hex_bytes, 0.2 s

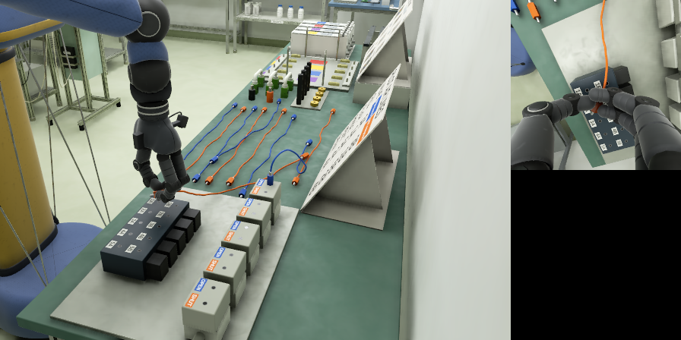R -189 529 831, 1 100 -1, 76 -1 -65, 0, tips 0 -12 160, 15 -1 157, -15 14 162. Camera 622, 1 49 87, 100 -2 0

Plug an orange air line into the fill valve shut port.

7F57FD8C3800800801FFF800800800800800800800800800
